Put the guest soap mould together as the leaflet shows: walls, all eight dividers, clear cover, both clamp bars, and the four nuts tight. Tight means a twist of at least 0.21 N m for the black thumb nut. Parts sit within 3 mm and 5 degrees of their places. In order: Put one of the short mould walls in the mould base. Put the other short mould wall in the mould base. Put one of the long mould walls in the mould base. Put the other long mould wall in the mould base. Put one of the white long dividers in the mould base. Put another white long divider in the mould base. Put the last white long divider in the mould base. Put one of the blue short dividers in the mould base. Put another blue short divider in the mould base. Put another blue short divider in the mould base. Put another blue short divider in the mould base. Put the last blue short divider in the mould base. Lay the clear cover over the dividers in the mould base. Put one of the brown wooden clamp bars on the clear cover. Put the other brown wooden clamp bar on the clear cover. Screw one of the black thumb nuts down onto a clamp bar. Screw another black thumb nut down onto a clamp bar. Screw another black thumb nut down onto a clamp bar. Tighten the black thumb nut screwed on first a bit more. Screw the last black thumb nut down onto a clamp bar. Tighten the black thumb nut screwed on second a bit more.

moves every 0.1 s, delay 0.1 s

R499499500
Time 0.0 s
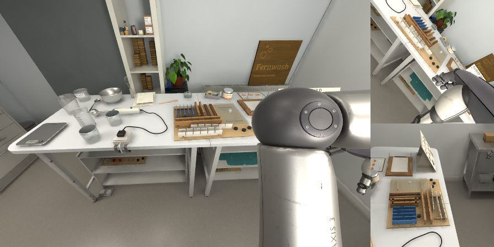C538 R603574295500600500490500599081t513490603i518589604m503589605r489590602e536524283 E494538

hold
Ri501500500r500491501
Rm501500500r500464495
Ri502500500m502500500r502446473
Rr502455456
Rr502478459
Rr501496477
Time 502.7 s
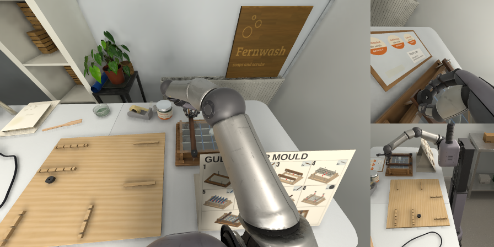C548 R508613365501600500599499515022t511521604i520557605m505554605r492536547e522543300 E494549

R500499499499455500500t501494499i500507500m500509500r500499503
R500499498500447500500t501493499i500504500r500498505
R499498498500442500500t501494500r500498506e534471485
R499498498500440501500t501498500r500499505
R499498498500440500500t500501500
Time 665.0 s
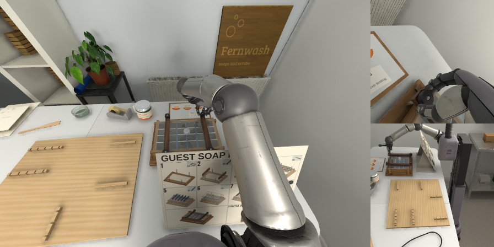C548 R524614369501600499599500512026t513520605i521558605m506559606r492536547e528541300 E494549

R499498499500441501500r500499505e529466480
R499498498500439501500i500501500r500499505
R499498498500439501500m499500500
R499500498500439500500
R499500499500440500500r500500501
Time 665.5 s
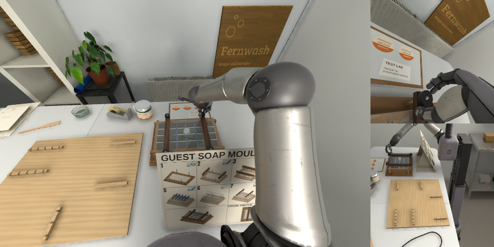C548 R524614369501600499560500580036t513515605i520563605m506564606r492534554e540528293 E494549

R499500499500442501500
R499499499500450501500
R500499500501460501500
R500498500501475501500
R500499500
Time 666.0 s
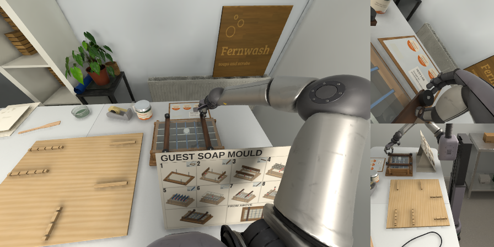C548 R523614369501600500475500597037t513515605i520564605m505564606r492534555e565534291 E494549

R499499499500496500500
hold
hold
Rt500504500i500497500m500496500
Rt500505500i500495500m500494500
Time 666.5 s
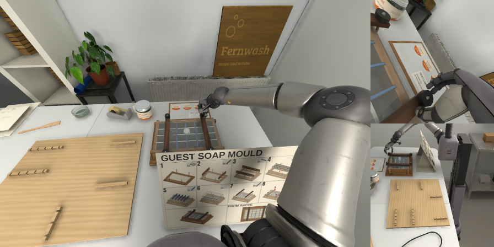C548 R523614369500600500465500594037t513515605i520564605m505564606r492534555e570538291 E494549

Rt500505500i500495500
Rt500505500i500495500m500494500
Rt500504500i500495500m500494500
Rt500505500i500495500m500494500
Rt500502500i500499500m500499499
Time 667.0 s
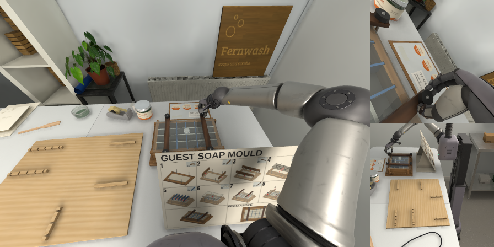C548 R524614369500600500465500594024t513521605i520557605m505556606r492534555e570538291 E494549

Rt500510497i499495498m500494497r500500499
Rt502522493i498490497m500489495r500500498
Rt503530487i498485495m499484493
Ri498485495r500500497
Rt503529488i498484495m500484493
Rr500500498
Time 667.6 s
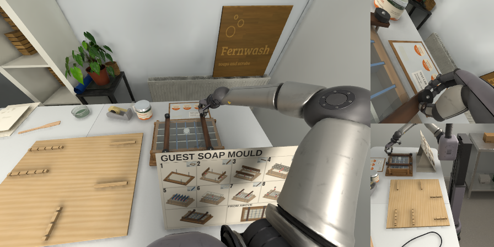C548 R524614369500600500465500594018t512524604i520556605m504554605r492534552e570538291 E494549

Rr500500498
R498499499500501500500
R498499499500506500500t504529487r500500498
R498500498500514500500e476482500
R498500498500526500500r500501498
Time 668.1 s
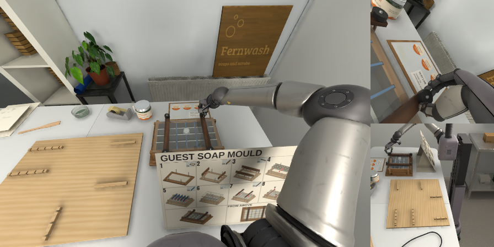C548 R523614369500600500468500595019t512523604i521555605m507554606r492534550e569537291 E494549

R498499499500537499500
R498499499500549499500
R499499499500559499500t507529487r500501499
R499499499500566500500
R499499500501568500500e447513512
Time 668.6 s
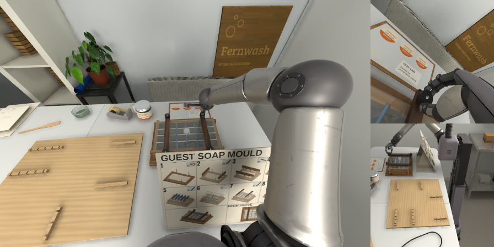C548 R524614369501600500531500595018t511523604i521554605m507554606r492535548e548527292 E494549

R499499500501569500500
R499499500500568500500t507530487r499501499
R498499500500562500500
R498499500500553500500
R498499500500541500500
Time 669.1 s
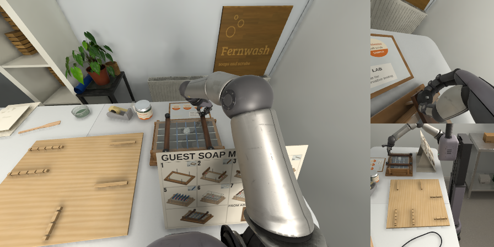C548 R524614369500600500593500536019t512523604i521554605m507554605r491536547e530536298 E494549

R499499500500531500500t508531487
R499499500500519500500
R499499500500510500500
hold
hold
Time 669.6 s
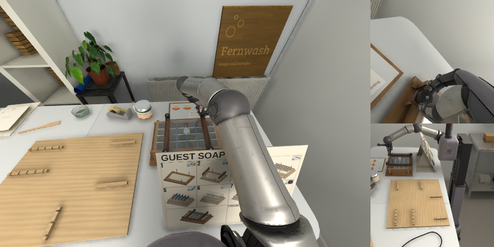C548 R524614369500600499600500493019t513523604i521554605m507554606r491536547e526547303 E494549

hold
Rt504518494i498492497m498491496
R499499501500499500500t500502500i500499500m500499500
R499499500500493500500t500499500i500501500m500501500e499492496
R499499500500485500500t500497500i500502500m501503500
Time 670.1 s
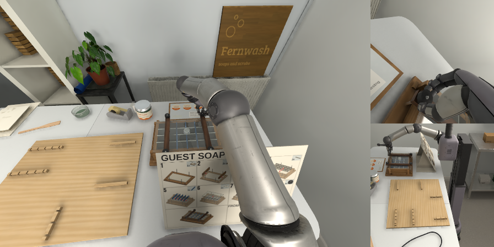C548 R524614369501600499600499493021t513522605i521555606m506554606r491536547e525547303 E494549

R499499500500475501500t500497500i500503500m501504500
R500499500500466500500t500494500i500506500m501508500r500499502
R500499500500455500500t500494500i499509500m500509499r500498505
R500499498500446500500t500496500i499505500m499506499r501498506e522463480
R499499498500440501500m498502500r501498505
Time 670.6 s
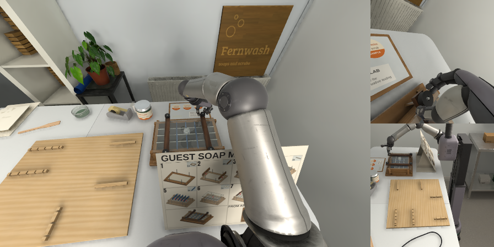C548 R524614370501600499593499538036t513516605i520563606m507564605r491535550e529538298 E494549

R499499498500439501500r500499504
R499499498500439501500m499499500r500500503e541480486
R499499499500439500500
R499499498500439500500
R498500498500440501500
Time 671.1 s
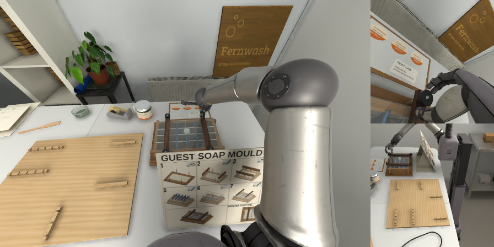C548 R524614369501600499528500596037t512514605i520564606m505564605r492534555e544527292 E494549

R499499499500449501500e573532500
R500499500501460501500
R501498501501476500500
hold
R499499499500497500500
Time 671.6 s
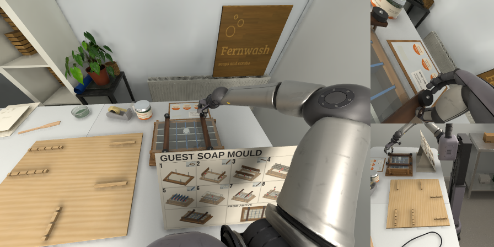C548 R523614369501600501466500594037t512514605i520564606m505564605r492534555e569537291 E494549

hold
R500500499
Rt500504500i500495500m500496500
R499500499t500505500i500494500m500495500
R499501499t500505500i500494500m500495500
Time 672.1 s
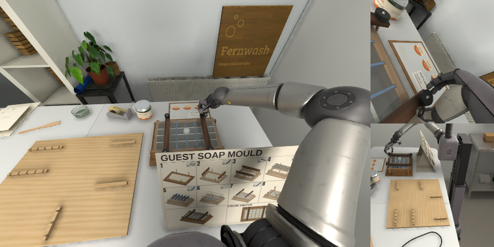C548 R524614369500600500465500594034t512516605i520562606m505562605r492534555e570538291 E494549

Rt500505500i500494500m500495500
Rt500504500i500494500m500495500
Rt500504500i500498500m500495500
R499500499500501500500t500505500m501500500
R499500498500507500500t501511497i499492498m500495498r500500499
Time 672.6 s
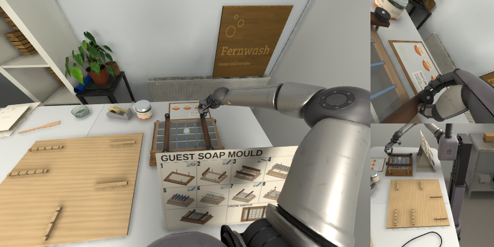C548 R524615369500600500465500594023t513521605i520556606m505556606r492534555e570538291 E494549

R499500498500516500500t502521493i498487496m499490496r500500497
R498499499500528500500t502521492i498486495m499489495
R499499499500538500500t502522492i498485495m499487495
R499499499500550499500t503523491i498485495m500487495r500500498
R500499499500559499500t503525490m500487495r500500498e438487505
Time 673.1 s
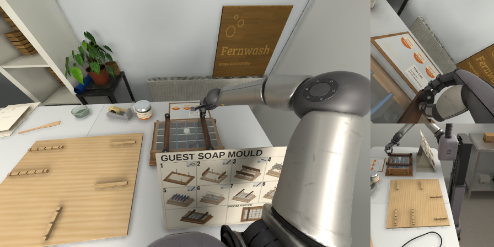C548 R523615369500600500498500600019t512523604i521554605m505556605r492534552e560531291 E494549

R500499499500566499500t504528488i497484494m500486494r500500498
R500499500501568500500t503525490i497485495m499487495r500500498
R500499499501568500500t503521492i497488496m499489495r500500498
R500498499501566500500t503524491i497487496m499488495r500501498
R499499498500560500500t504528489i497486495m500487495r500501498
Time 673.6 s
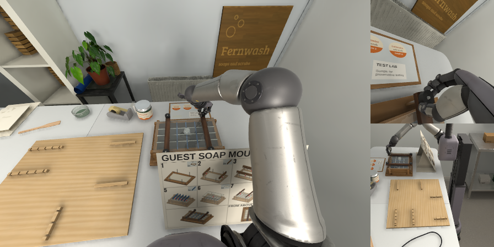C548 R524615369500600500581500559019t512523604i521554605m505555605r492534549e538532296 E494549

R499499498500552500500t504529487m500487494
R499499498500540500500i497485494r500501499
R499499498500529500500
R499499498499517499500t504525490i497487495m499488495r500501499
Rt503520493i498489496m500491496
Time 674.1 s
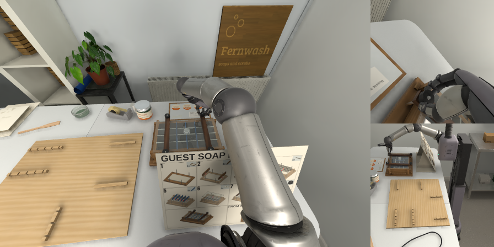C548 R524615369500600500600500497019t512523604i520554605m505555605r492536547e528546302 E494549

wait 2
R500498498
Rt502521493i498488496m499490496
hold
Rt502517495i498491497m499492497
Rt501506499i499497499m500497499
Rt500499500i500501500m501501500
R499499499501494500500t500498500i500502500m501502500e499493497
R499499499501486500500t500497500i500503500m501504500
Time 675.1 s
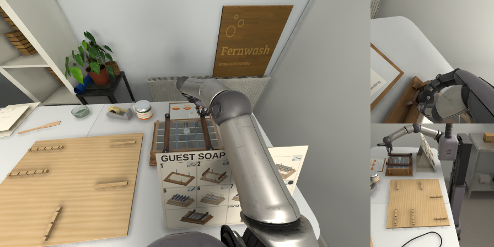C548 R524615369500600499600499493021t513522604i521555605m505556605r492536547e527548303 E494549

R500499499500475500500t500496500i500504500m500504500
R500499499500465500500t500494500i500507500m500507500r500499504
R500499499500454500500i499506500m500504500
R499498499500446501500t500497500r500500505e524463481
R499498498500441501500r500499505
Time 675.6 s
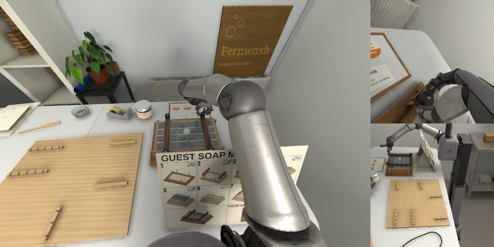C548 R524615370501600499595499530034t513516604i521562605m506563605r492535549e531539299 E494549

R499498498500439500500
R499499498500439500500m499500500r500499503
R499499498500439500500
R499499499500440501500
R499499499500442501500
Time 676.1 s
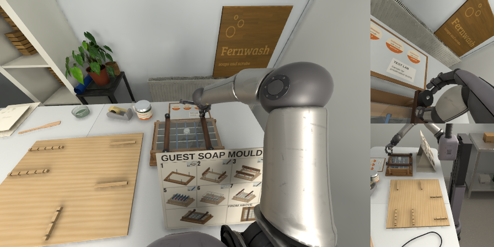C548 R524615369501600499536500593037t513514604i520564605m505563605r492534555e547528293 E494549

R499498500500450501500
R500498500501460501500
R500498500501475500500
hold
R499499499500496500500
